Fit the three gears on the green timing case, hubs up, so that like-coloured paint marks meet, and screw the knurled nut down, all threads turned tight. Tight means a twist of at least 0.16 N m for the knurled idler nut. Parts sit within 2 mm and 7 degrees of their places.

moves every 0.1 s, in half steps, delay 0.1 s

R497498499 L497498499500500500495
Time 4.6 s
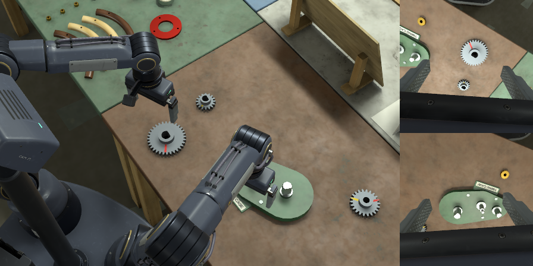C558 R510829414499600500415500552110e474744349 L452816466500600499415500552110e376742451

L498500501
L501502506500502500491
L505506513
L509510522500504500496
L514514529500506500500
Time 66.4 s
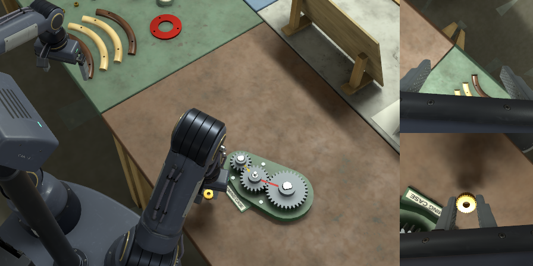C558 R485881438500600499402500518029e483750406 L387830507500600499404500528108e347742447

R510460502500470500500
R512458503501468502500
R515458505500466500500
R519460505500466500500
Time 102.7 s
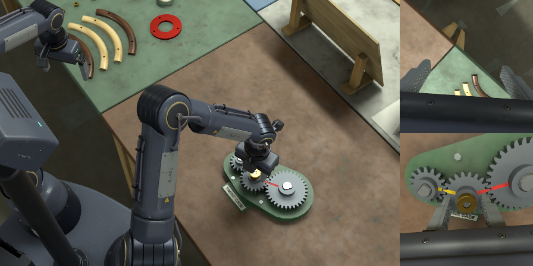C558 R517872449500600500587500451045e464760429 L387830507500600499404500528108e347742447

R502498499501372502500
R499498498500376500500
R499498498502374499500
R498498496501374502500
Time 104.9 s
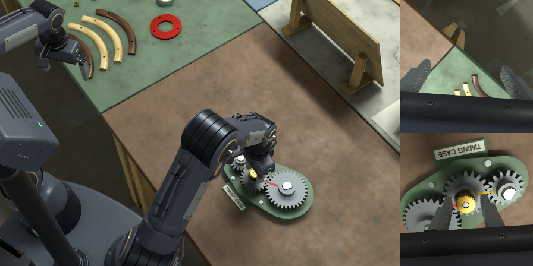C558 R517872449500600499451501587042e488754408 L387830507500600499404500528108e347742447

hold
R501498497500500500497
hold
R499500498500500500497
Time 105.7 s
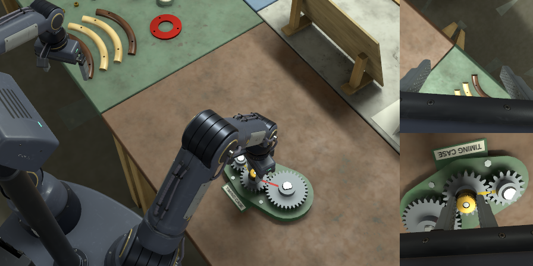C558 R518872449499600499451500587030e488754408 L387830507500600499404500528108e347742447

hold
R499498498500500500497
hold
hold
R499498498500500500497
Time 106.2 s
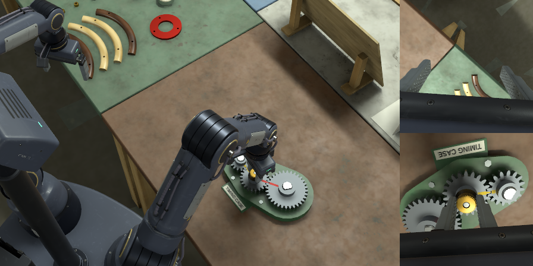C558 R518872449499600499451500587029e488754408 L387830507500600499404500528108e347742447

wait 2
R499498498500518500500
R499498498500550500500
R499498498500574500500
R499498498500584500500
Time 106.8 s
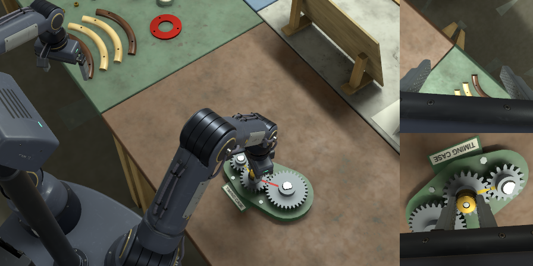C558 R518872449499600499472500596029e487754409 L387830507500600499404500528108e347742447

R499498498499582498500
R499498498499584498500
R499498498500582500500
R499498498500582500500
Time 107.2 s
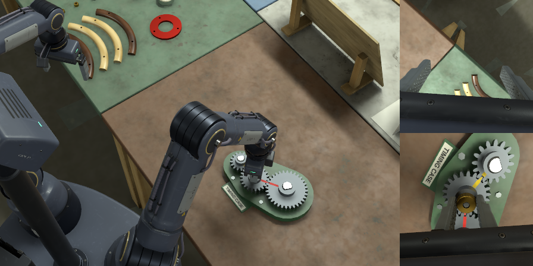C558 R517872449499600500531500595029e482754413 L387830507500600499404500528108e347742447

R499498498500582500500
R499498498500582500500
R499498498500584500500
R499498498500584500500
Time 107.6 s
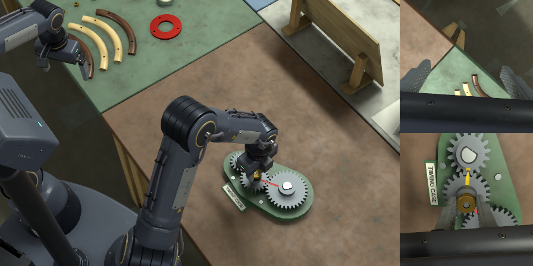C558 R517872449499600500579500562029e478754417 L387830507500600499404500528108e347742447

R499498498500584500500
R499498498500584500500
R499498498500584500500
R499498498500584500500
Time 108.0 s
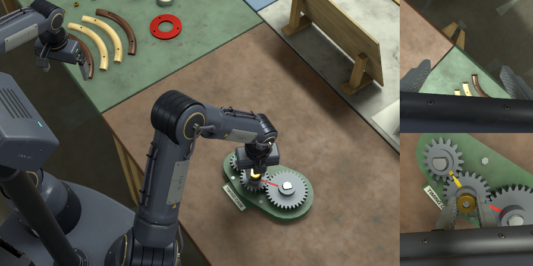C558 R517872449499600501600500506029e472756422 L387830507500600499404500528108e347742447

R499498498500584500500
R499498498500582500500
R499498498500584500500
R499498498498584501500
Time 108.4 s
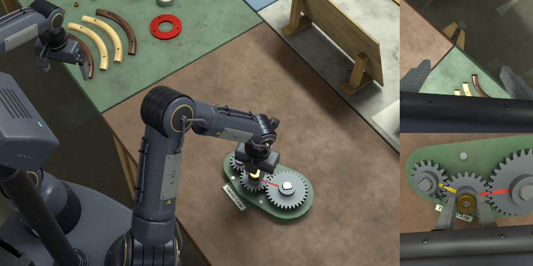C558 R517872449500600501586501449029e466759427 L387830507500600499404500528108e347742447

R499498498498584501500
R499498498500566500500
R499498498499534498500
hold
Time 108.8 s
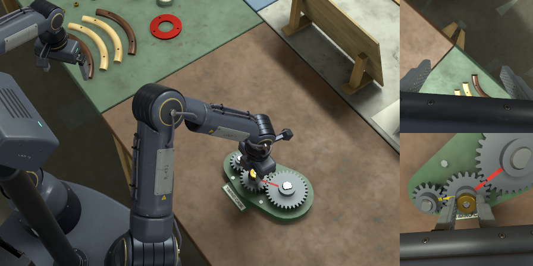C558 R517872449500600501550500413029e461762433 L387830507500600499404500528108e347742447

R499498498500500500500
hold
hold
R499498498500500500516
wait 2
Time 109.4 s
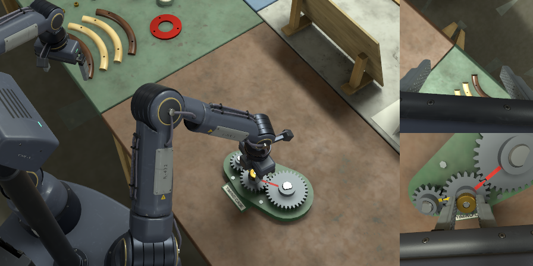C558 R517872449501600500549500413029e460763433 L387830507500600499404500528108e347742447

hold
hold
hold
hold
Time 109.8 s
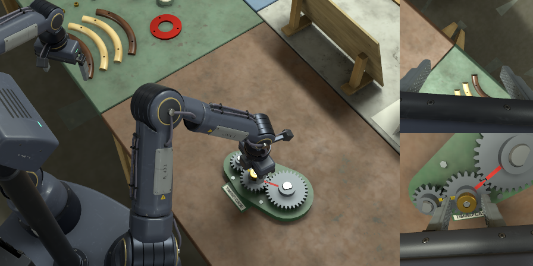C558 R517872449500600500549500413045e460763433 L387830507500600499404500528108e347742447

hold
R501500497500474500500
R501500497500426500500
R499500498500390500500
R499498498500376500500
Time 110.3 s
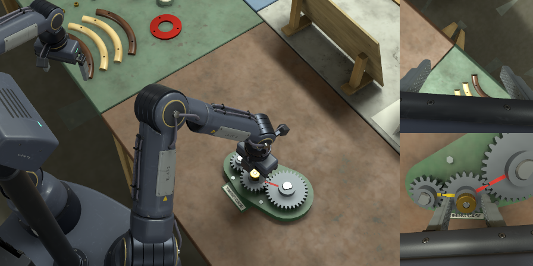C558 R517872449500600500575500433045e462761431 L387830507500600499404500528108e347742447

R499498498500374500500
R501498497501374502500
R499498498501376502500
R499498498501374502500
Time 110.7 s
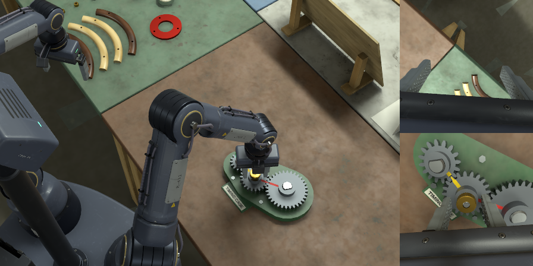C558 R517872449499600500599501517045e471757423 L387830507500600499404500528108e347742447

R499498498500374500500
R499498498502374499500
R499500498500374500500
R498500496500376500500
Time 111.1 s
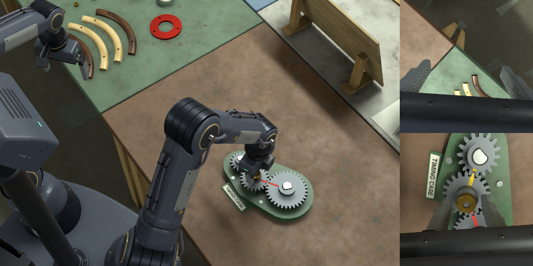C558 R517872449499600500548500588045e479754416 L387830507500600499404500528108e347742447

R499498498501376502500
R499498498501376502500
R500498500500404500500
R499500498500448500500
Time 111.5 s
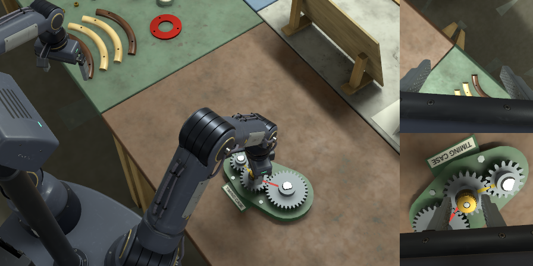C558 R518872449499600499463500593045e487754409 L387830507500600499404500528108e347742447

R499498498
hold
hold
R497500499500500500500
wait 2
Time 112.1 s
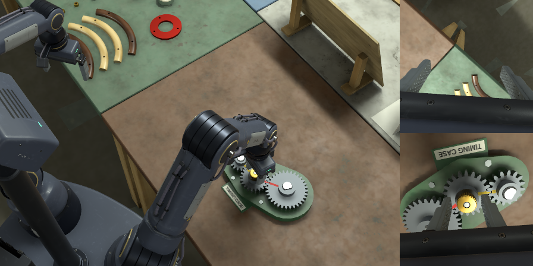C558 R518872449499600499451500587045e488754408 L387830507500600499404500528108e347742447

R499498498
R499498498500500500497
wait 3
R499498498500500500497
hold
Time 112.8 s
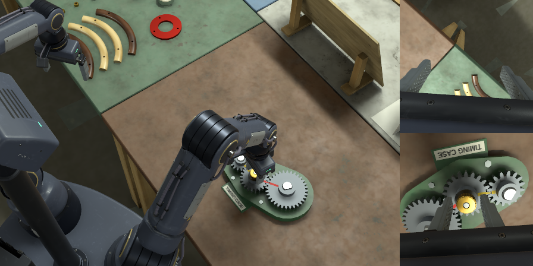C558 R517872449499600499451500587042e488754408 L387830507500600499404500528108e347742447

R499498498500500500497
hold
R499500498502500499497
hold
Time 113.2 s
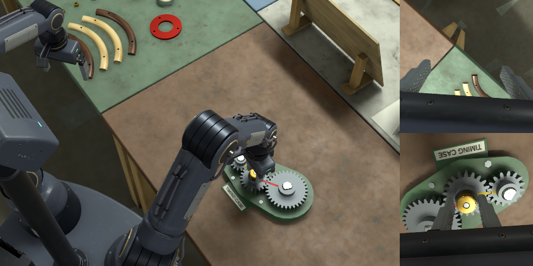C558 R517872449499600499451500587036e488754408 L387830507500600499404500528108e347742447

R501498497500500500497
hold
R499500498500500500497
R499500498
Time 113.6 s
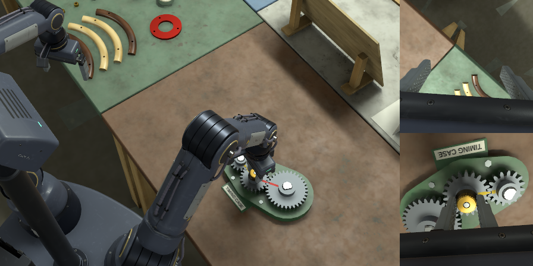C558 R518872449499600499451500587030e488754408 L387830507500600499404500528108e347742447

R499500498500500500497
hold
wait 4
R499500498500518500500
R499500498500546500500
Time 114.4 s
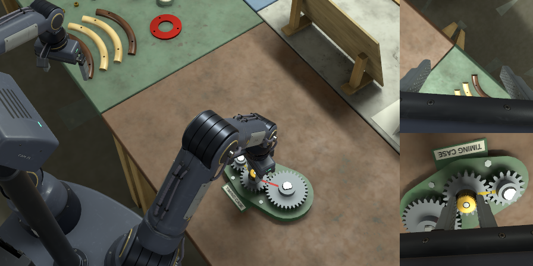C558 R518872449499600499452500588029e488754408 L387830507500600499404500528108e347742447

R499498498500568500500
R499498498500578500500
R499498498500578500500
R499498498500576500500
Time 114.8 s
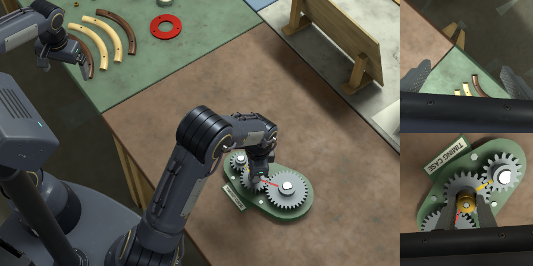C558 R517872449499600500498500600029e485754410 L387830507500600499404500528108e347742447

R499498498500576500497
R499498498500572500500
R499498498500548500500
hold
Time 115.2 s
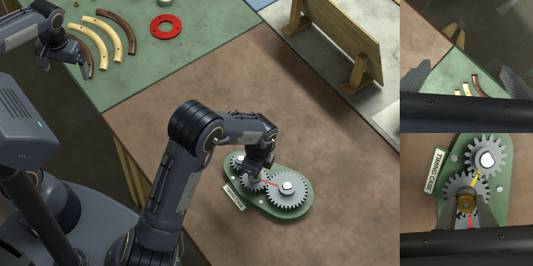C558 R517872449499600500548500588029e481754414 L387830507500600499404500528108e347742447

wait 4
R499498498500500500516
hold
hold
hold
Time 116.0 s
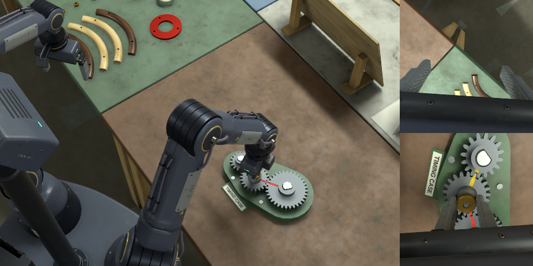C558 R517872449499600500551500586029e480754415 L387830507500600499404500528108e347742447

hold
hold
hold
hold
R499498498500500500497
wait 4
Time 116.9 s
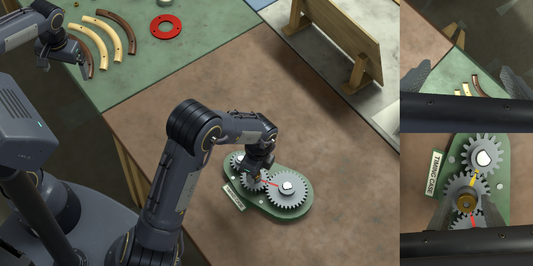C558 R517872449499600500551500586045e480754415 L387830507500600499404500528108e347742447

R499500498500500500497
hold
R499500498500500500497
hold
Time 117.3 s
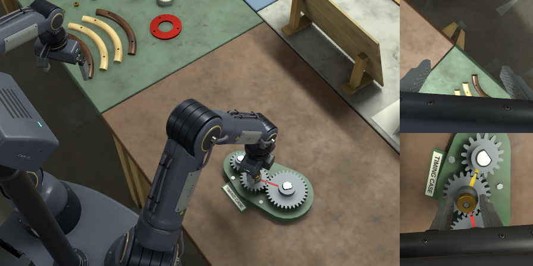C558 R517872449499600500551500586039e480754415 L387830507500600499404500528108e347742447

R499498498500500500497
hold
R499498498500500500497
hold
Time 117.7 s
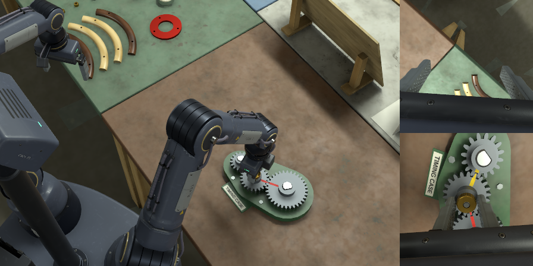C558 R517872449499600500551501586033e480754415 L387830507500600499404500528108e347742447

R499498498500500500497
hold
R499498498500500500497
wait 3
R499498498500500500497
hold
hold
R499498498500506500500
R499498498500520500500
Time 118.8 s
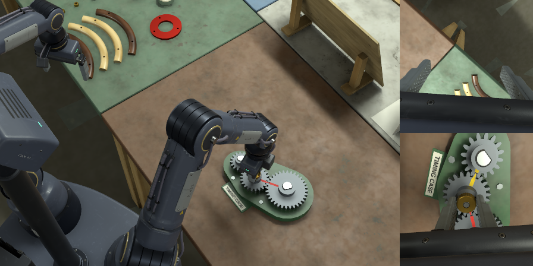C558 R517872449499600500551501586029e480754415 L387830507500600499404500528108e347742447

R499500498500530500500
R499500498499532498500
R499500498499532498500
R499498498500532500500
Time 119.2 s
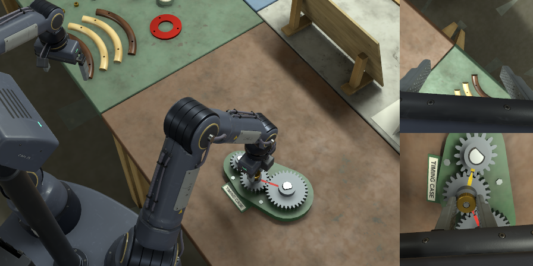C558 R517872449499600500565500576029e479754416 L387830507500600499404500528108e347742447

R499498498500532500500
R499498498500532500500
R499500498500532500500
R499500498500534500500
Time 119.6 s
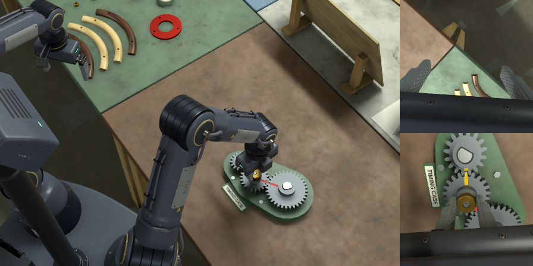C558 R517872449499600500580501560029e476755418 L387830507500600499404500528108e347742447

R499498498500532500500
R499498498500532500500
R499500498500532500500
R499500498500532500500
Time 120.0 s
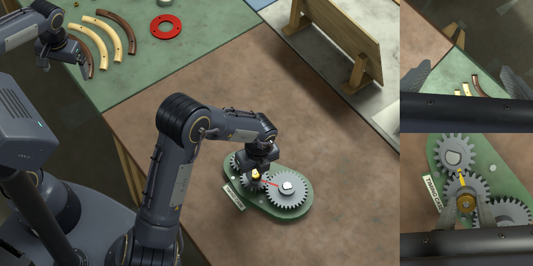C558 R517872449499600500592501539029e474755420 L387830507500600499404500528108e347742447

R499498498500532500500
R499498498500532500500
R499498498500532500500
R499498498500532500500
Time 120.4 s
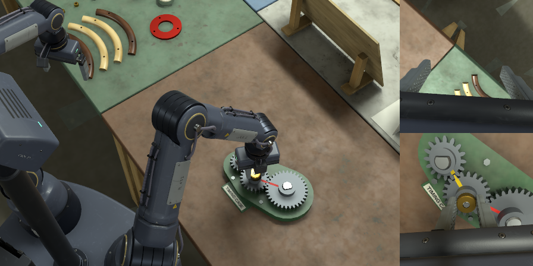C558 R517872449499600500599501516029e472756422 L387830507500600499404500528108e347742447

R499498498500526500500
hold
hold
hold
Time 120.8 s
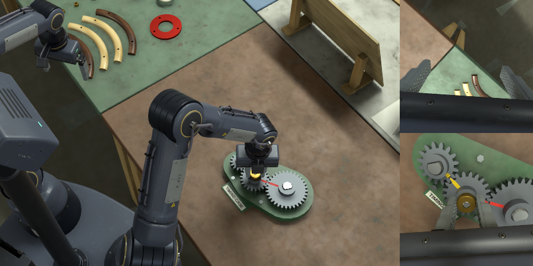C558 R517872449499600500600501499029e471757424 L387830507500600499404500528108e347742447

R499498498500516500500
R499500498499546498500
R499500498497570499500
R499500498498578501500
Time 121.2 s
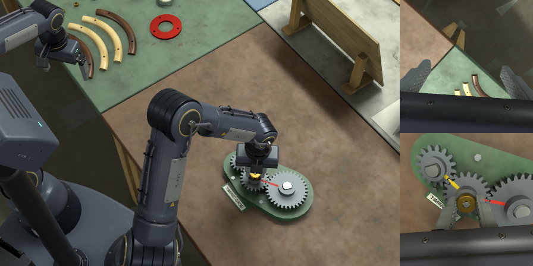C558 R517872449500600500599500486029e469757425 L387830507500600499404500528108e347742447

R499500498500578500500
R499500498499578498500
R499498498500580500500
R499498498500572500500
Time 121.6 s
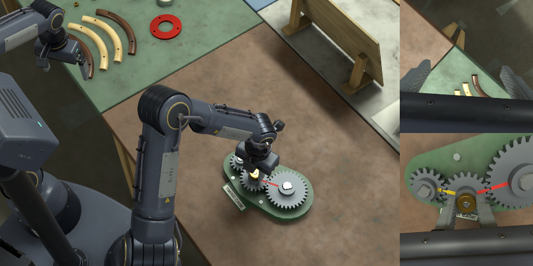C558 R517872449500600500576500435029e464760430 L387830507500600499404500528108e347742447

R499498498500548500500
hold
hold
hold
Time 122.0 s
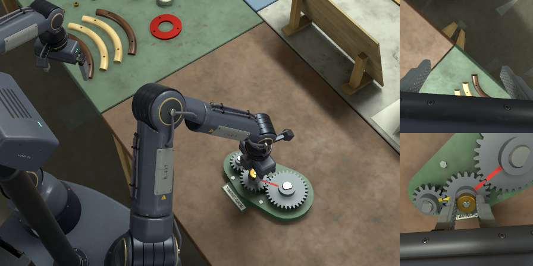C558 R517872449500600500549500413029e461763433 L387830507500600499404500528108e347742447

R499498498500500500516
hold
hold
hold
hold
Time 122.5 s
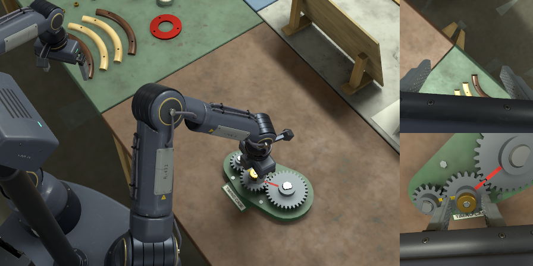C558 R517872449500600500549500413045e461763433 L387830507500600499404500528108e347742447

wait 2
R501500497500474500500
R499500498500426500500
R499500498503390501500
R500498496503374501500
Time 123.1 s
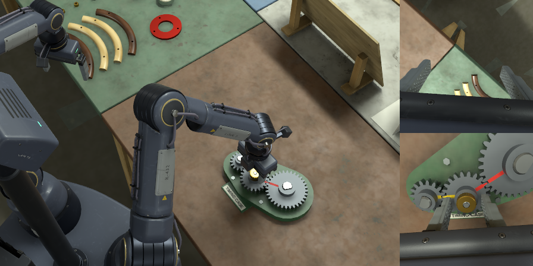C558 R517872449500600499567500426045e463761431 L387830507500600499404500528108e347742447

R500498496503374501500
R499498498500372500500
R500498500500374500500
R500498500500374500500
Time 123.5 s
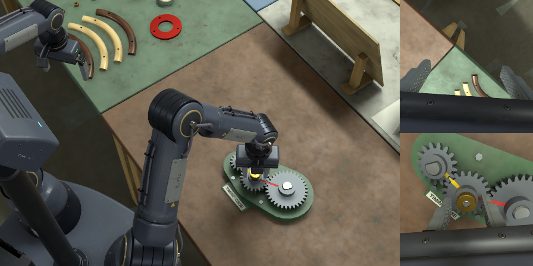C558 R517872449499600500600501507045e471756423 L387830507500600499404500528108e347742447

R499498498503374501500
R498500496503374501500
R501500497501378502500
R499500498500374500500
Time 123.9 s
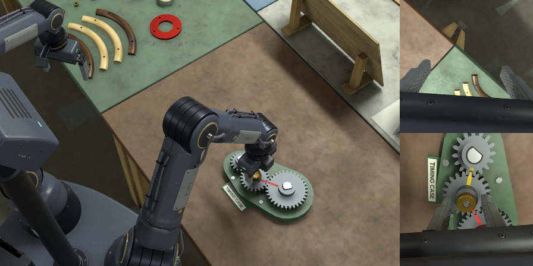C558 R517872449499600500557500582045e480754416 L387830507500600499404500528108e347742447

R499498498500376500500
R499498498501376502500
R499498498501402502500
R499498498500448500500
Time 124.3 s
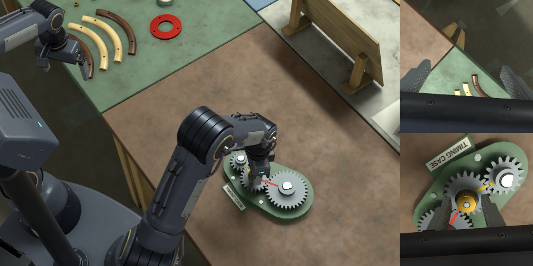C558 R518872449499600499472501596045e487754409 L387830507500600499404500528108e347742447

hold
hold
hold
hold
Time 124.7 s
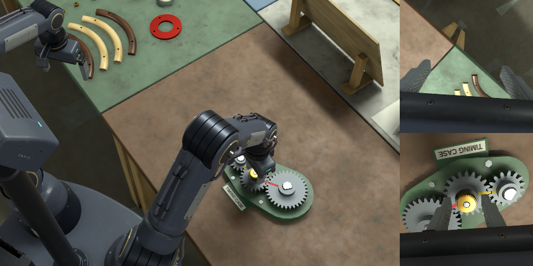C558 R518872449499600499451501587045e489754408 L387830507500600499404500528108e347742447

R499500498500500500497
hold
hold
R499498498500500500497
hold
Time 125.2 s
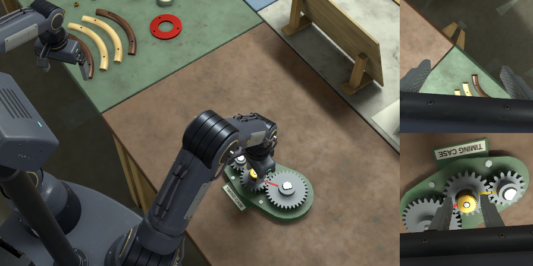C558 R518872449499600499451501587039e489754408 L387830507500600499404500528108e347742447

R499498498502500499497
hold
R499498498500500500497
hold
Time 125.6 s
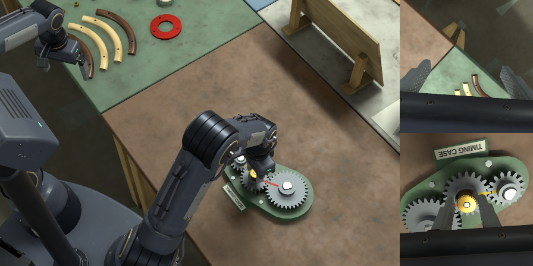C558 R518872449499600499451500587033e488754408 L387830507500600499404500528108e347742447

R499500498500500500497
hold
R499500498501500502497
hold
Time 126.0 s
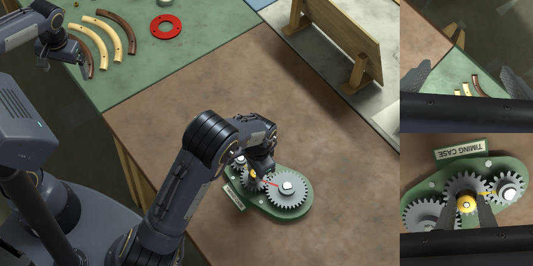C558 R518872449499600499450500587029e489754408 L387830507500600499404500528108e347742447

R499498498500500500497
hold
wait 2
R499498498500502500497
hold
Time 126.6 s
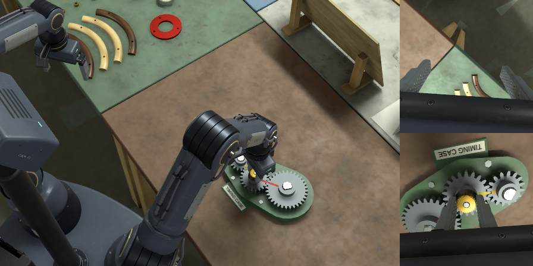C558 R518872449499600499450500587029e489754408 L387830507500600499404500528108e347742447

hold
R499498498500504500500
R499498498500532500500
R499498498500564500500
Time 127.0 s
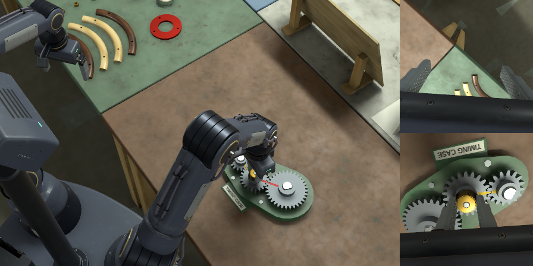C558 R518872449499600499454500589029e489754408 L387830507500600499404500528108e347742447

R499500498499580498500
R499500498499584498500
R499500498500584500500
R499498498500582500500
